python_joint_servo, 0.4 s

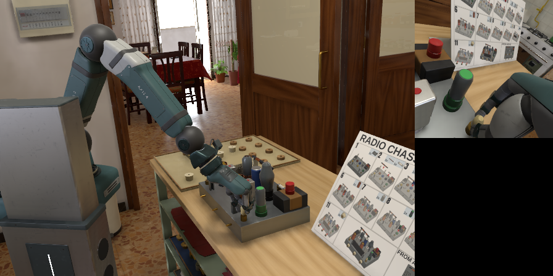R joints 103 23 119 -1 22, -36 -533 905, 20 -12 -97, -51 -86 0, 2, tips 13 34 124, 17 57 125, 7 45 63. Torso joints 582. Base. Camera -944 -661 1422, 92 21 -32, 20 -98 -8
arm.servo_j([1.799, 0.404, 2.081, -0.023, 0.381])
arm.gripper.move(0.002)
arm.move_thumb(0.013, 0.034, 0.124)
arm.move_index(0.017, 0.057, 0.125)
arm.move_middle(0.007, 0.045, 0.063)
torso.move(0.582)
base.move(0.000, 0.000, 0.000)

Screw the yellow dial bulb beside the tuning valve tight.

arm.servo_j([1.798, 0.403, 2.081, -0.022, 0.384])
arm.gripper.move(0.000)
arm.move_thumb(0.026, 0.058, 0.114)
arm.move_index(0.020, 0.035, 0.115)
arm.move_middle(0.007, 0.044, 0.063)
